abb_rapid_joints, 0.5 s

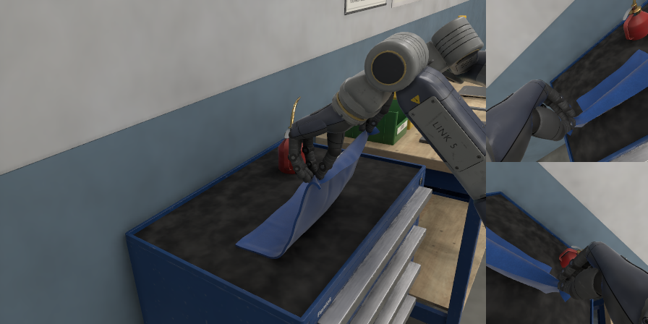R joints 90 89 -61 139 60 -106 78, 350 -367 205, 15 -14 -98, 72 -66 20, 0, tips 15 38 125, 22 51 126, 5 51 125, -13 47 121, -27 49 109. L joints -36 67 -3 71 9 -96 -5, 521 -173 205, 5 -5 -100, -68 73 -7, 0, tips 15 -40 124, 21 -54 125, 4 -53 124, -12 -48 122, -28 -50 109. Torso joints 647. Camera 707 439 515, -9 -91 -41, -99 13 -6
T_ROB_R: MoveAbsJ [89.8,89.3,-61.5,138.6,60.3,-105.8,78.2], vmax, fine, tool0;
T_ROB_R: g_MoveTo 0.0;
T_ROB_R: Set_thumb [15.2,38.2,125.4];
T_ROB_R: Set_index [22.1,50.9,125.9];
T_ROB_R: Set_middle [4.6,50.7,125.5];
T_ROB_R: Set_ring [-12.8,47.3,121.4];
T_ROB_R: Set_little [-27.1,49.1,109.4];
T_ROB_L: MoveAbsJ [-35.6,66.7,-3.0,70.6,9.0,-96.4,-5.2], vmax, fine, tool0;
T_ROB_L: g_MoveTo 0.0;
T_ROB_L: Set_thumb [15.5,-39.5,123.6];
T_ROB_L: Set_index [21.0,-53.7,125.4];
T_ROB_L: Set_middle [3.7,-53.3,124.4];
T_ROB_L: Set_ring [-12.5,-48.1,121.8];
T_ROB_L: Set_little [-27.7,-50.1,109.5];
Set_torso [647.5];

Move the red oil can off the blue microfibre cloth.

T_ROB_R: MoveAbsJ [92.3,84.6,-72.2,139.9,46.4,-99.6,78.0], vmax, fine, tool0;
T_ROB_R: g_MoveTo 0.3;
T_ROB_R: Set_thumb [16.0,53.1,120.7];
T_ROB_R: Set_index [20.5,41.4,122.5];
T_ROB_R: Set_middle [4.7,47.3,123.8];
T_ROB_R: Set_ring [-12.8,47.6,121.7];
T_ROB_R: Set_little [-27.5,49.6,109.4];
T_ROB_L: MoveAbsJ [-35.2,59.8,-2.0,73.9,10.9,-85.4,-7.7], vmax, fine, tool0;
T_ROB_L: g_MoveTo 0.2;
T_ROB_L: Set_thumb [16.1,-47.2,121.2];
T_ROB_L: Set_index [20.5,-48.5,123.3];
T_ROB_L: Set_middle [3.8,-51.9,123.8];
T_ROB_L: Set_little [-27.6,-50.1,109.5];
